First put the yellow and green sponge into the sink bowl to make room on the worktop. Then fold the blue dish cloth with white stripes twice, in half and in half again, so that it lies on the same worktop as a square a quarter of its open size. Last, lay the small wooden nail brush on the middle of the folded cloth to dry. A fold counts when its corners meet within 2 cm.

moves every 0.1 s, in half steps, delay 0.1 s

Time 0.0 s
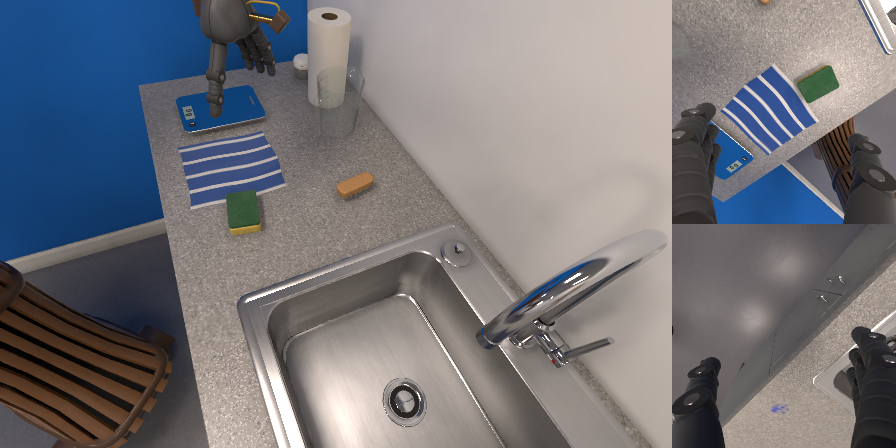C553 R463600200500600500535500594126t500425645i523574647m500574647r477574647e387571228 L463585388500600500465500406126t500576645i523426647m500426647r477426647e401497439

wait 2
L502500499499502498500
L504504499499504496500
L507506499499506496500
R498498501 L510508496498508494500
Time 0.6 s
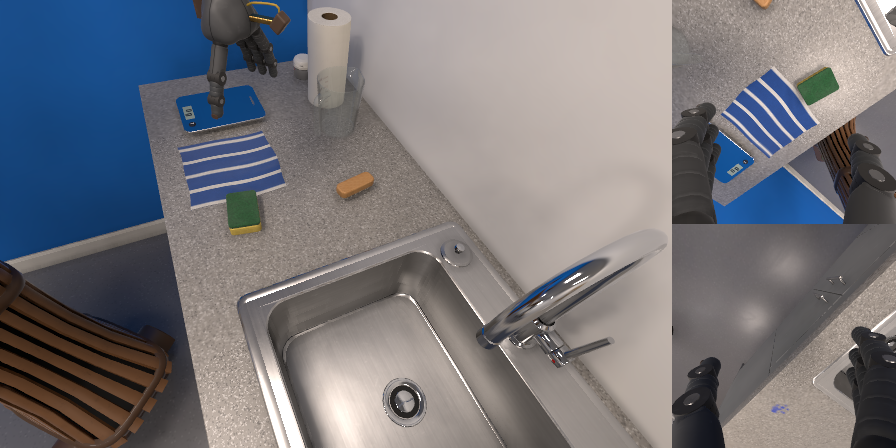C553 R463600200500600500535500594126t500425645i523574647m500574647r477574647e387571228 L463586388502600499463500407126t500576645i523426647m500426647r477426647e400498440

L512510495498512491500
L515514492498516489500
L519516491495516486500
L520516490494518484500
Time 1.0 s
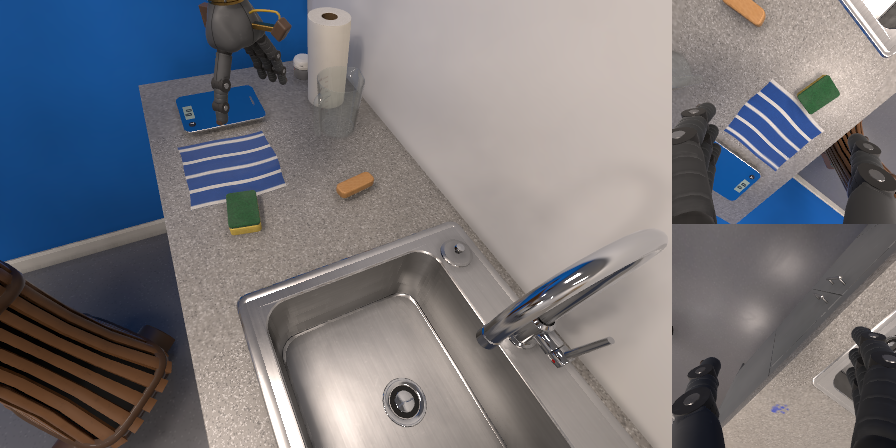C553 R463600200500600500535500594126t500425645i523574647m500574647r477574647e387571228 L467589387509600497454501411126t500576645i523426647m500426647r477426647e401499440

L522516489495522483500
L525516486496526480500
L527518482496528477500
L528516478496528474500
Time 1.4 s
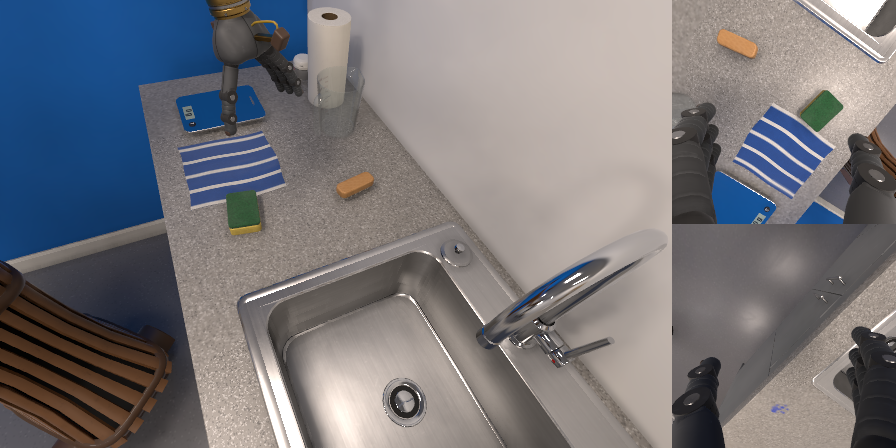C553 R463600200500600500535500594126t500425645i523574647m500574647r477574647e387571228 L472593384522597490439506421126t500576645i523426647m500426647r477426647e399506443

L529514475496530474500
L527512473496534471500
L526510469496536469500
L526508466496536466500
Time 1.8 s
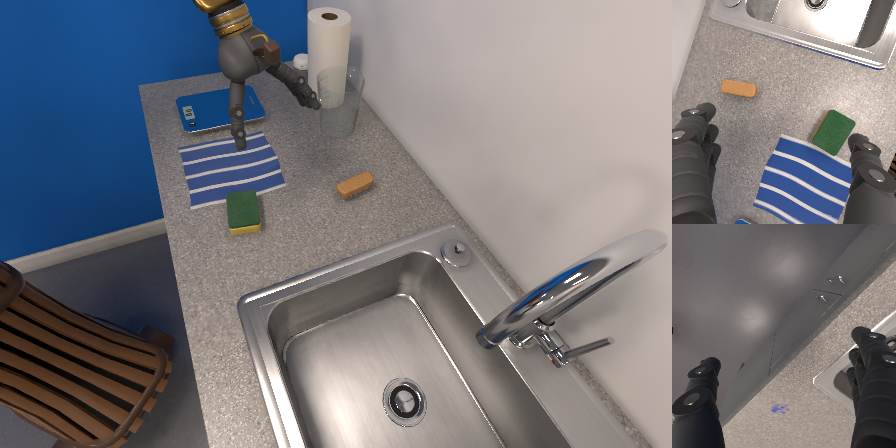C553 R463600200500600500535500594126t500425645i523574647m500574647r477574647e387571228 L479596377538590480423518438126t500576645i523426647m500426647r477426647e398514445

L524504463498538462500
L522500459501540459500e484554509
L520494456501540456500e487542506
L516488454503542455500e483548505
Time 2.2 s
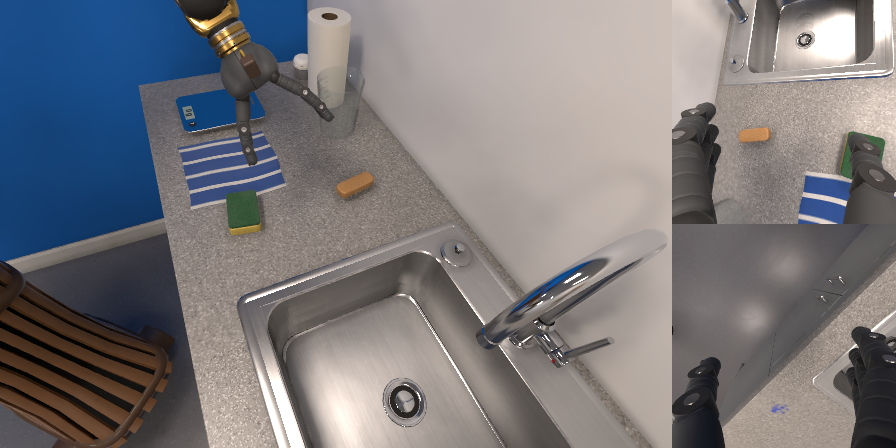C553 R463600200500600500535500594126t500425645i523574647m500574647r477574647e387571228 L485596369554577466417542463126t500576645i523426647m500426647r477426647e395525447

L513482457507542451500e480552504
L510478460509542447500e481550503
L505474461512542444500e484548500
L504470465519540440500e483544499
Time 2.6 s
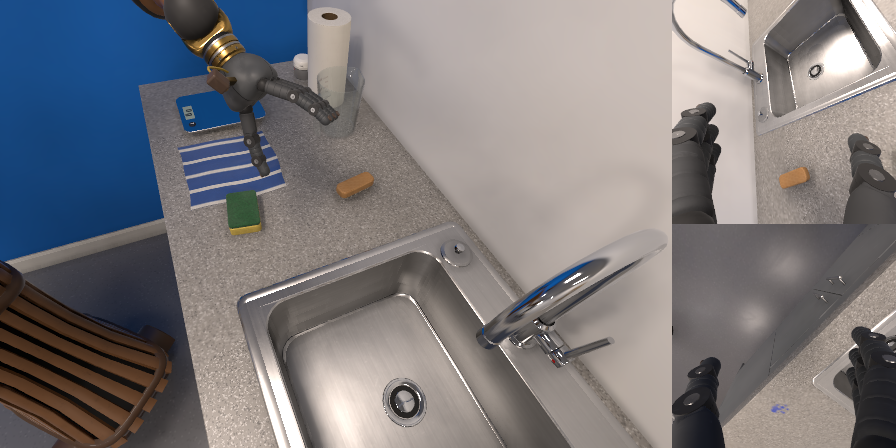C553 R463600200500600500535500594126t500425645i523574647m500574647r477574647e387571228 L488591359566555449433574492126t500576645i523426647m500426647r477426647e392536448

L505466469525540435500e485540498
L504464475531540433500
L501464477536538431500
L498466480539536429500
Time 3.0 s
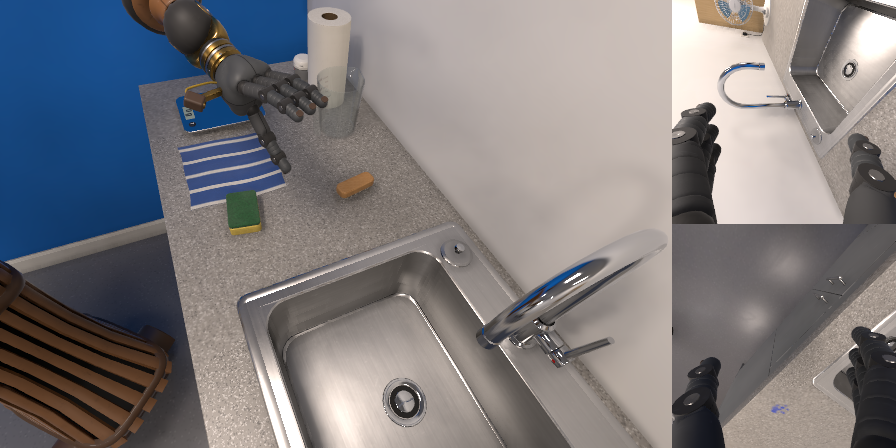C553 R463600200500600500535500594126t500425645i523574647m500574647r477574647e387571228 L489583352570533437480594526126t500576645i523426647m500426647r477426647e389543448

L494470481543534425500
L488476481546534425500
L483482480547534424500
L477490480547534424500
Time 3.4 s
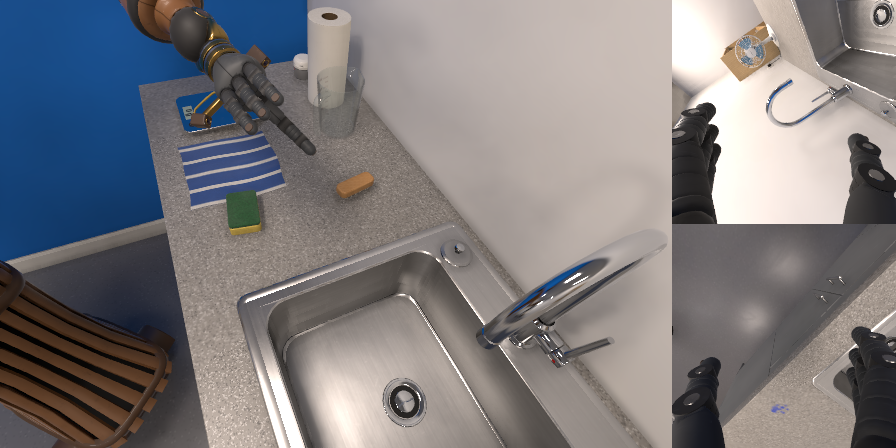C553 R463600200500600500535500594126t500425645i523574647m500574647r477574647e387571228 L487577347565516426542573553126t500576645i523426647m500426647r477426647e387549447

L472500480549534425500
L469508482550534424500
L466514485549534425500
L464524486549534425500
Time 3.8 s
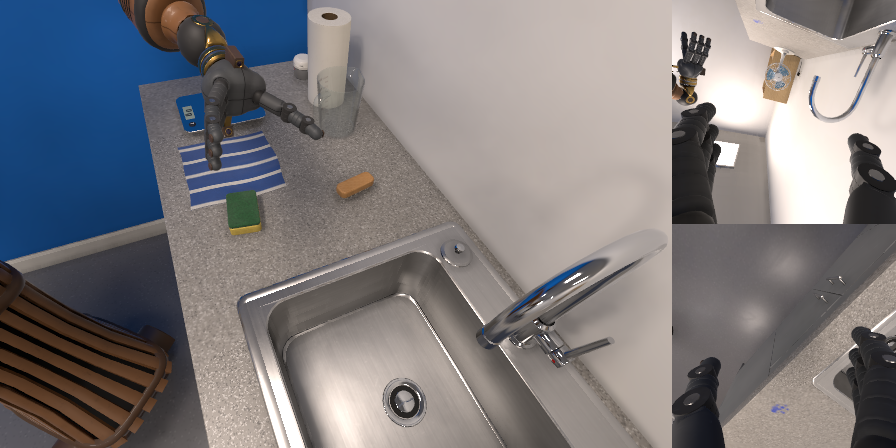C553 R463600200500600500535500594126t500425645i523574647m500574647r477574647e387571228 L480578343552511415584512553126t500576645i523426647m500426647r477426647e385554446

L463532488548534428500
L462538491548536428500
L462544493547538429500
L462546496545540433500
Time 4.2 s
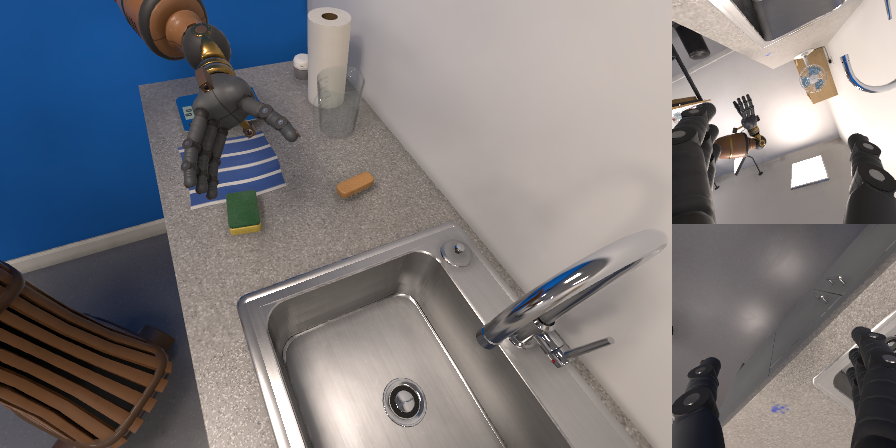C553 R463600200500600500535500594126t500425645i523574647m500574647r477574647e387571228 L471586340536519409582447521126t500576645i523426647m500426647r477426647e383559444

L462544499544542435500
L463544500542544436500
L464542502541544437500
L467542505539544442500
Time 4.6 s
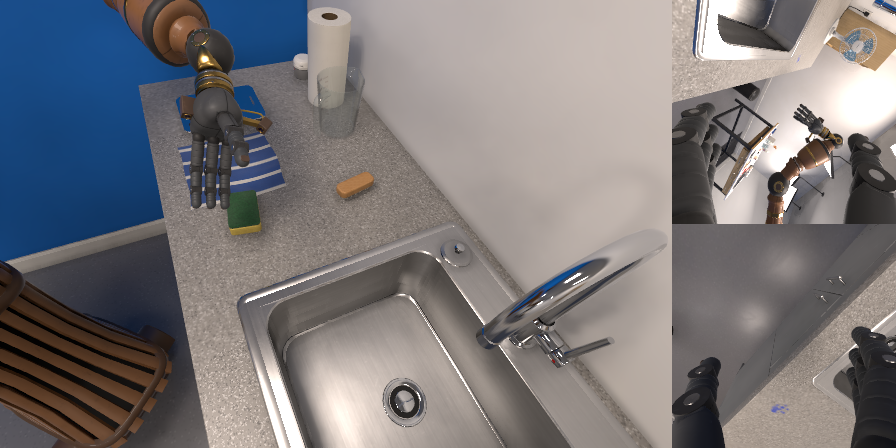C553 R463600200500600500535500594126t500425645i523574647m500574647r477574647e387571228 L463596340520536409545414476126t500576645i523426647m500426647r477426647e382563443

L471542510537546446500
L475540514537546449500
L480540517534546451500
L484538522533544455500
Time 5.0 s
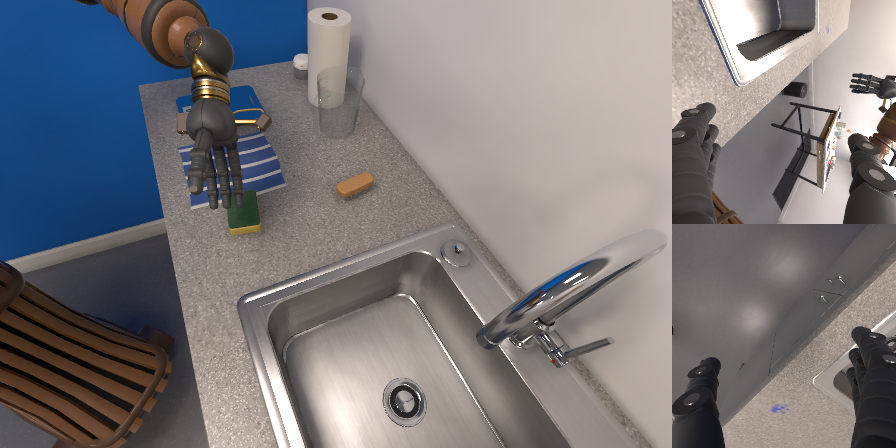C553 R463600200500600500535500594126t500425645i523574647m500574647r477574647e387571228 L456606342508555417492417444126t500576645i523426647m500426647r477426647e382566441

L488536526532542458500
L491534529532542461500
L495532531532540467500
L499530533530538471500
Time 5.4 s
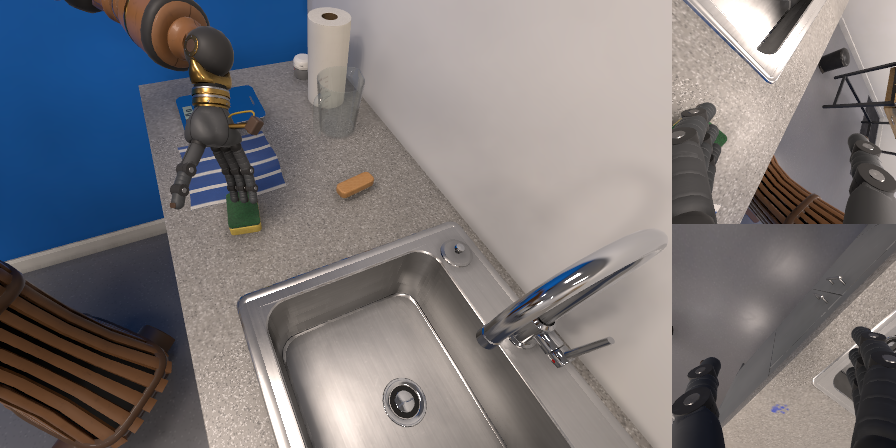C553 R463600200500600500535500594126t500425645i523574647m500574647r477574647e387571228 L454615349503572431449442437126t500576645i523426647m500426647r477426647e383569439

L501526534529536472500
L501522534527534476500
L502520533527532479500
L504516531524530482500
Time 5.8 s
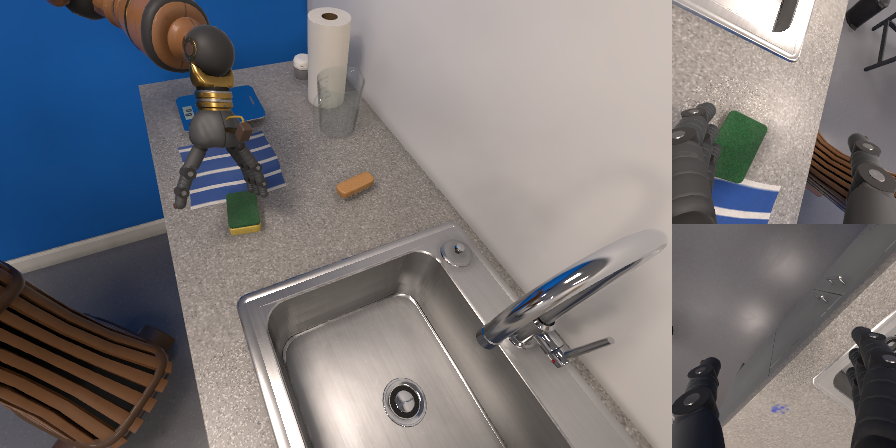C553 R463600200500600500535500594126t500425645i523574647m500574647r477574647e387571228 L455621357502585448423468445126t500576645i523426647m500426647r477426647e383571438

L505512530522528483500
L505512530522524486500
L504510526519522488500
L504506523518520490500
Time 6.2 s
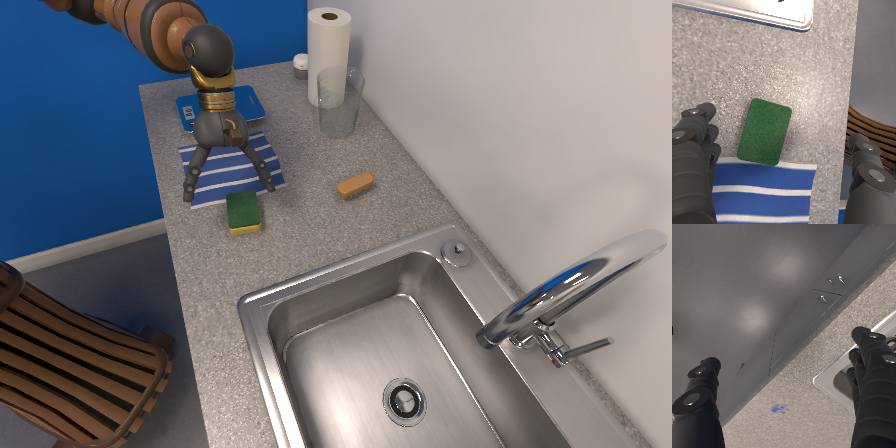C553 R463600200500600500535500594126t500425645i523574647m500574647r477574647e387571228 L456625364504592462410487459126t500576645i523426647m500426647r477426647e384573436

L504504523516518491500
L504502520513514494500
L503502516512512495500
L503502513510510496500
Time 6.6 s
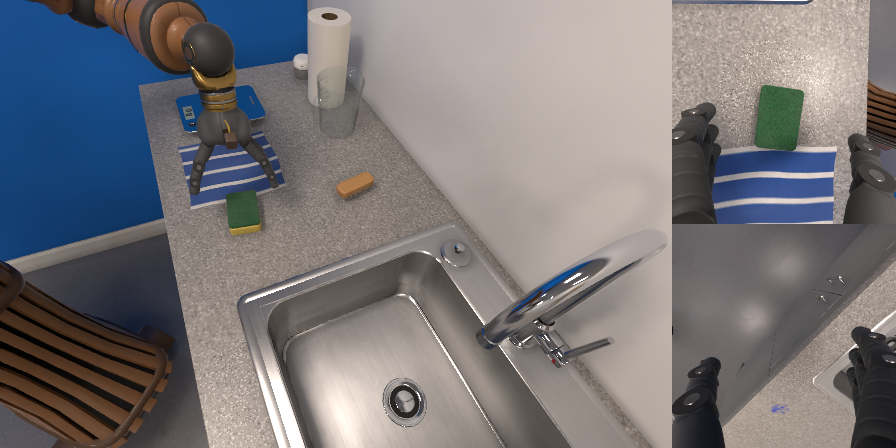C553 R463600200500600500535500594126t500425645i523574647m500574647r477574647e387571228 L457626369506596472405497470126t500576645i523426647m500426647r477426647e384574435

L501502510507506496500
L500500506504504499500
L498500504503504500500
hold
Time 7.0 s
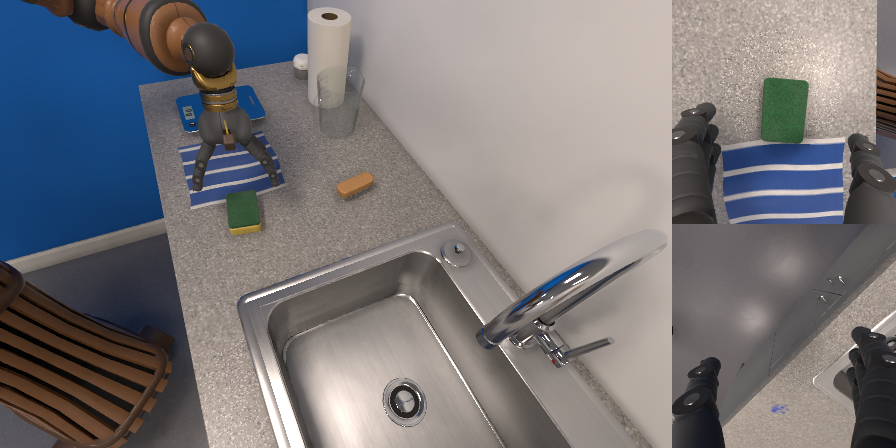C553 R463600200500600500535500594126t500425645i523574647m500574647r477574647e387571228 L457626371506597476403500475126t500576645i523426647m500426647r477426647e384575434

L500500500
hold
hold
L502520496t500495500i500505500m500505500r500505500
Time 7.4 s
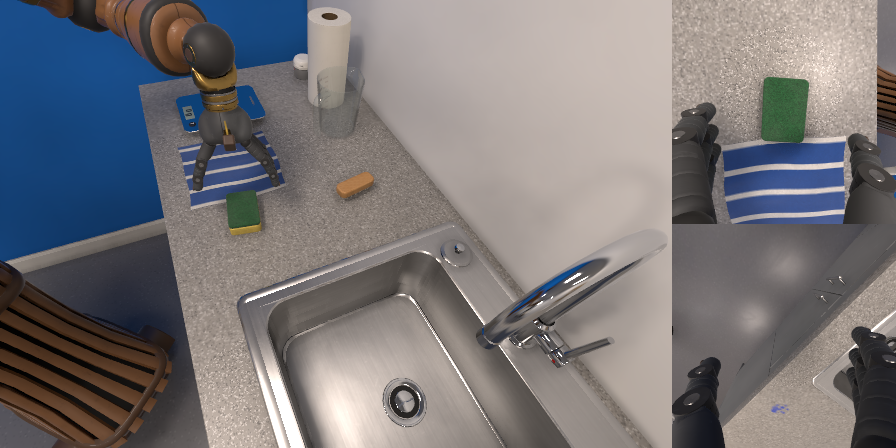C553 R463600200500600500535500594126t500425645i523574647m500574647r477574647e387571228 L457626371506597477403500475126t500576645i523426647m500426647r477426647e384575434

L504544489t500488500i500512500m500512500r500512500
L502556485500498500500t500488500i500512500m500512500r500512500
L504558483t500490500i500511500m500511500r500511500
L504552486t500493500i500511500m500511500r500511500
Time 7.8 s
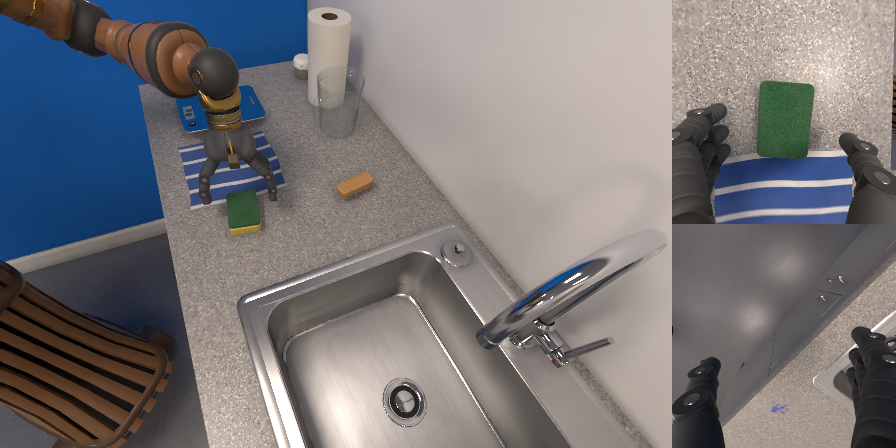C553 R463600200500600500535500594126t500425645i523574647m500574647r477574647e387571228 L458636368506597476403500475109t500565645i523438647m500438647r477438647e382585427

L502542490t500494500i500511500m500511500r500511500
L500524494t500494500i500511500m500511500r500511500
Lt500493500i500511500m500511500r500511500
Lt500492499i500511500m500511500r500511500
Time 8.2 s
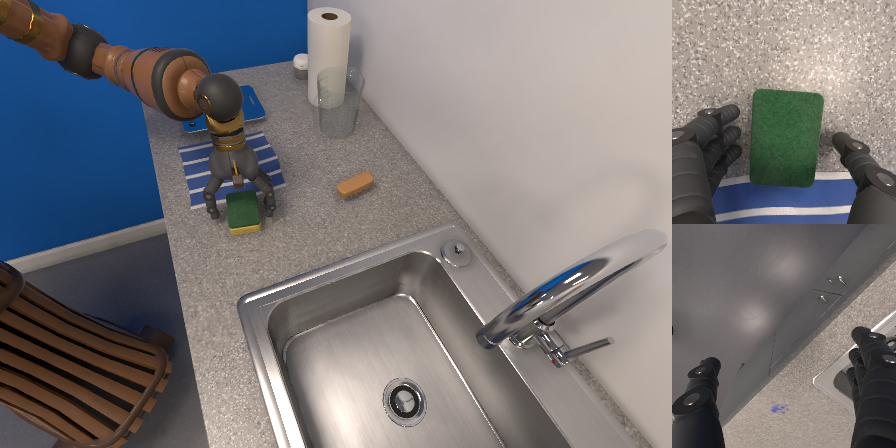C553 R463600200500600500535500594126t500425645i523574647m500574647r477574647e387571228 L459644366506597477403500475090t500558646i523450647m500450647r477450647e379592420

Lt500492499i500511500m500511500r500511500
Lt500491500i500512500m500512500r500512500
Lt500490500i500512500m500512500r500512500
Lt500490500i500505500m500505500r500505500
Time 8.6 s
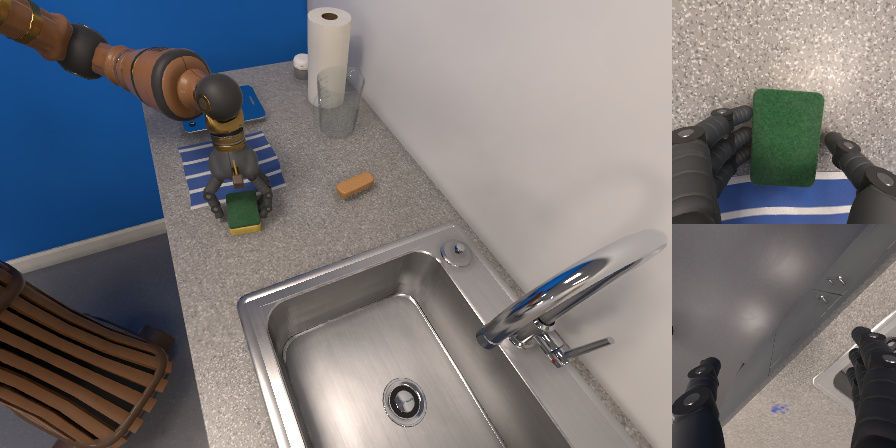C553 R463600200500600500535500594126t500425645i523574647m500574647r477574647e387571228 L459644366506597477403500475069t500550645i523463647m500463647r477463647e379592420

Lt500490500i500505500m500505500r500505500
Lt500490500
Lt500489500
Lt500498499
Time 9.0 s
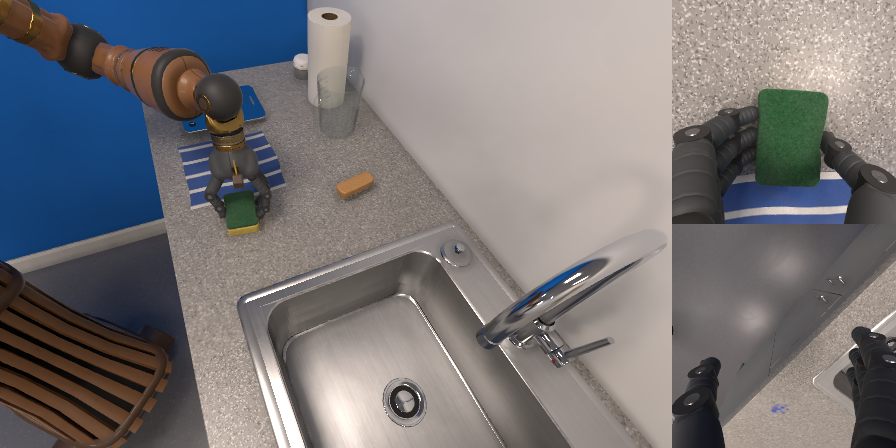C553 R463600200500600500535500594126t500425645i523574647m500574647r477574647e387571228 L459644366506597477403500475056t500542646i523468647m500468647r477468647e379592420

Lt500495499i500505499m500505499r500505499
Lt500492499i500507499m500507499r500507499
Lt500490499i500507499m500507499r500507499
Lm500506499r500506499
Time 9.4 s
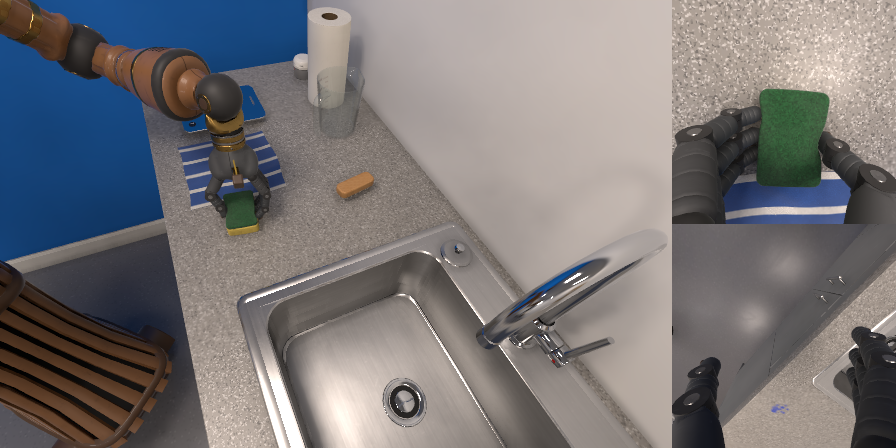C553 R463600200500600500535500594126t500425645i523574647m500574647r477574647e387571228 L459644366506597477403500475051t500539645i523471647m500470647r477470647e379592420

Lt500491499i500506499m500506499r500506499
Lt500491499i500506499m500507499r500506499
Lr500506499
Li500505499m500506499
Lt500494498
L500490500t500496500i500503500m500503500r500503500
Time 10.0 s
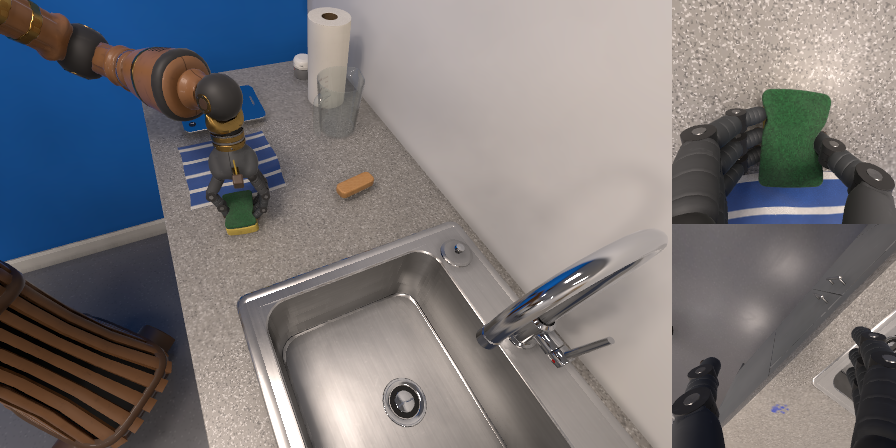C553 R463600200500600500535500594126t500425645i523574647m500574647r477574647e387571228 L459644366506597477403500475044t500536645i523475646m500474646r477474646e379592420

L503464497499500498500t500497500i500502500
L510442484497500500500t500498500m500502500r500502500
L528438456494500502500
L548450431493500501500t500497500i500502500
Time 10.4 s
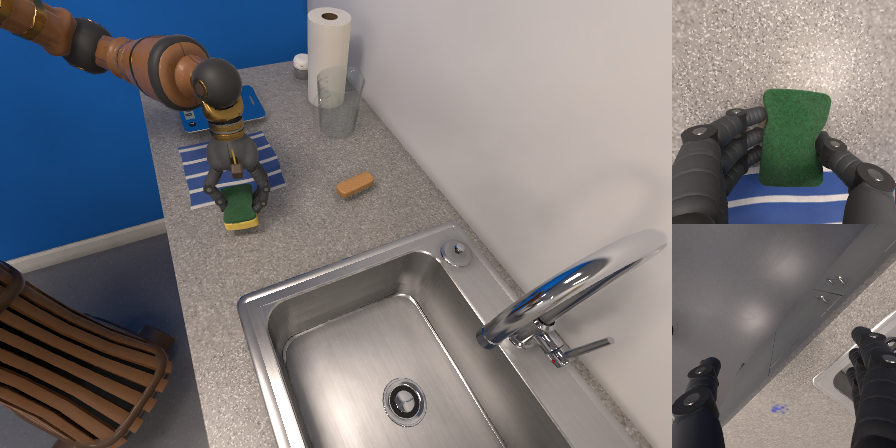C553 R463600200500600500535500594126t500425645i523574647m500574647r477574647e387571228 L461635364506597475403499474046t500538645i523474647m500474647r477474647e382590421

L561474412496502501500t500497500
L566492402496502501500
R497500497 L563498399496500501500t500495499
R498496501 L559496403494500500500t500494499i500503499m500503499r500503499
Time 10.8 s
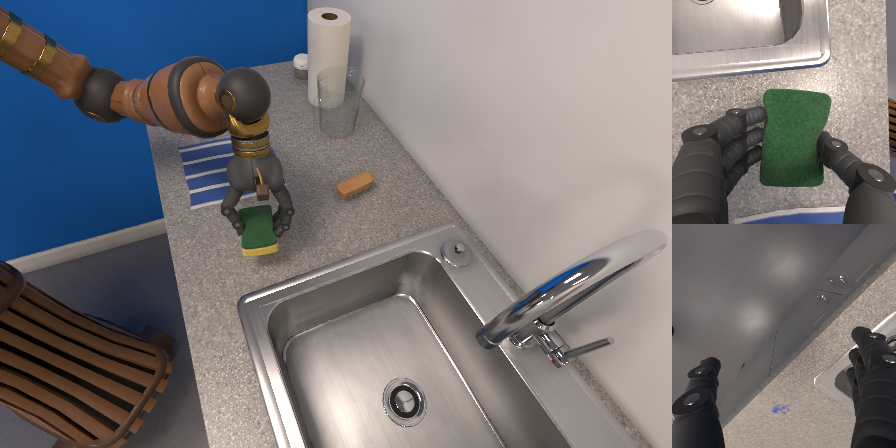C553 R463601199500600500535500594126t500425645i523574647m500574647r477574647e387571228 L475630343504595470403497476047t500539646i523474647m500474647r477474647e395600396

R500496506 L563496408494500500500t500493499m500504499
L567500409494500500500
L567500404494500500500t500494499m500503499
R502500499 L569502399
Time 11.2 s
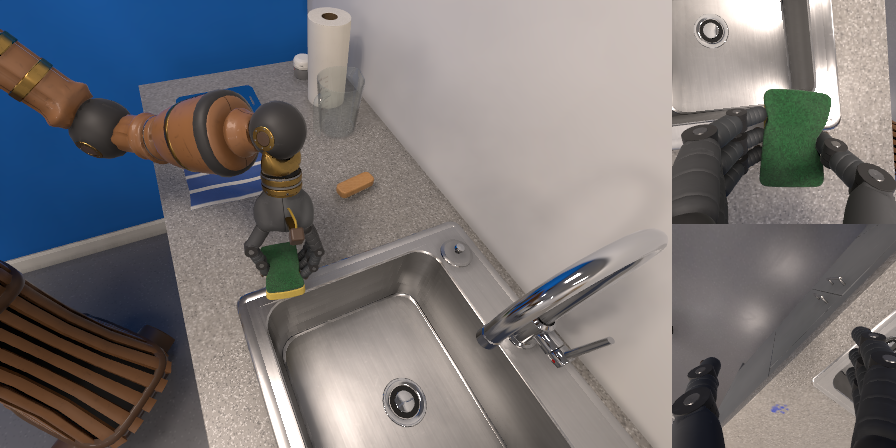C553 R462600200500600500535500594126t500425645i523574647m500574647r477574647e387571228 L488630322503594466403495476046t500538645i523475647m500474647r477474647e406599370

L569504399496500498500t500495500
L561512409494500500500i500502500
L551524428496498498500t500496500m500502500r500502500
R500498503 L543532440t500495499
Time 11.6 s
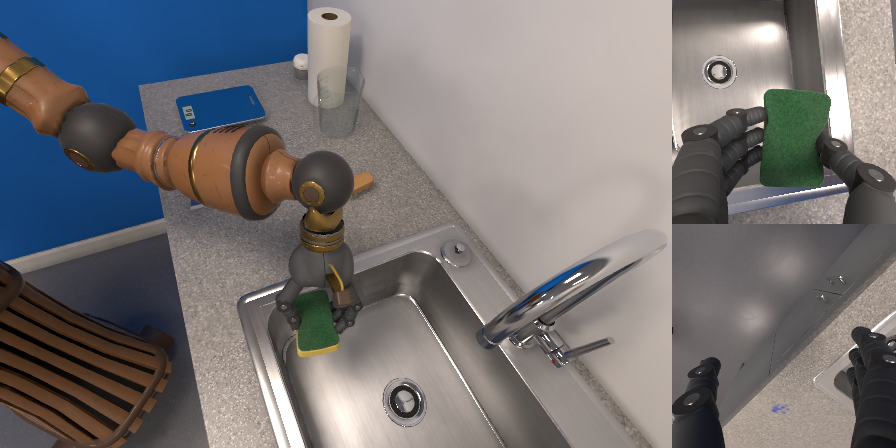C553 R463600200500600500535500594126t500425645i523574647m500574647r477574647e387571228 L503632300502593463403493477046t500538645i523475647m500474647r477474647e419587350

L536536453m500503500
R497498500 L526534463
L513524478m500503499
Lt500496499
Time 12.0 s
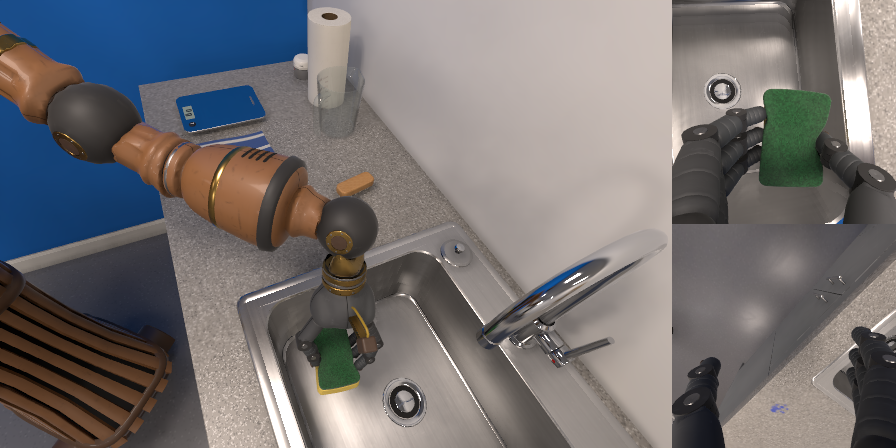C553 R463600200500600500535500594126t500425645i523574647m500574647r477574647e387571228 L510639290502593463403493476046t500538645i523474647m500474647r477474647e428573341

hold
L501500504
Lt500495499r500503499
Lt500493499i500503499m500504499r500504499
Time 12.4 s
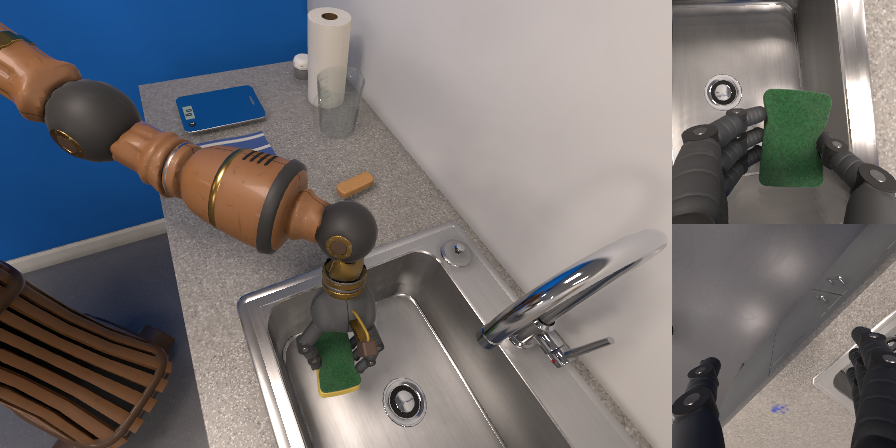C553 R463600200500600500535500594126t500425645i523574647m500574647r477574647e387571228 L510640290503593463403494476047t500539645i523474647m500474647r477474647e428572340

Lt500492499i500504499
R500504500 L500502500r500504499
R500512500e500514500 L498512501e500514500
R498524501e500528500 L498524501t500494499i500503499r500503499e500530500
